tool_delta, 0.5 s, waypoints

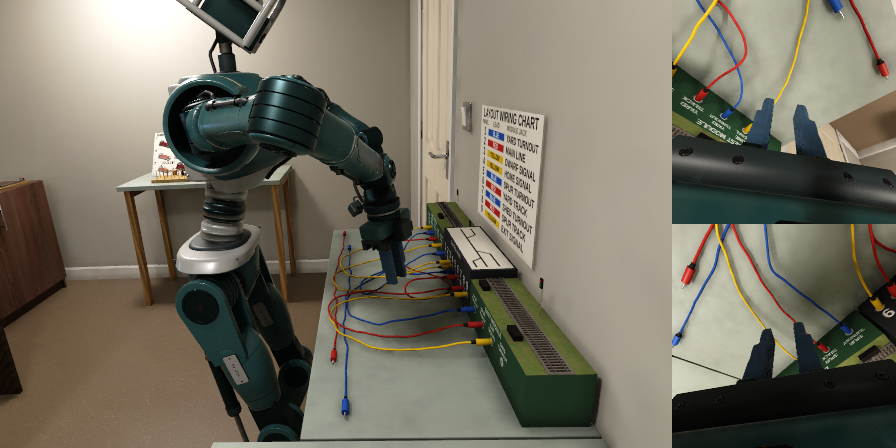R 99 362 812, 17 99 -2, 62 -9 78, 24. L 125 364 1372, 15 99 9, -55 1 84, 24. Base. Camera 508, -2 30 95, 100 5 0

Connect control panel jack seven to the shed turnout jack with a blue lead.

R479389501510497537502 L550518499493499463500 B500500500
